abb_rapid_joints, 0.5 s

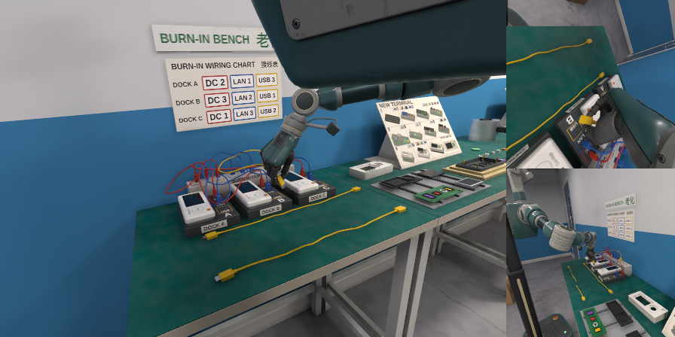R joints 3 69 -25 116 73 -55 -65, 414 -270 102, 31 -24 -92, 7 97 -23, 4, tips 15 33 124, 16 59 125, 7 45 63, -10 43 56, -22 42 51. Torso joints 774. Base. Camera -6 211 345, 70 -64 -31, -69 -72 -7
MoveAbsJ [3.3,69.0,-24.5,116.1,73.2,-54.6,-65.3], vmax, fine, tool0;
g_MoveTo 4.5;
Set_thumb [14.9,32.7,124.0];
Set_index [15.9,59.4,125.3];
Set_middle [6.8,44.9,63.1];
Set_ring [-10.1,43.0,56.0];
Set_little [-21.8,41.7,50.9];
Set_torso [774.1];
Set_base [0.0,0.0,0.0];

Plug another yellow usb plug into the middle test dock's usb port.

MoveAbsJ [-18.1,66.6,-11.4,116.5,50.5,-25.0,-48.5], vmax, fine, tool0;
g_MoveTo 0.0;
Set_thumb [16.8,48.6,118.9];
Set_index [18.6,43.8,119.3];
Set_middle [6.8,45.0,63.1];
Set_ring [-10.2,43.2,55.8];
Set_little [-21.3,41.5,51.4];
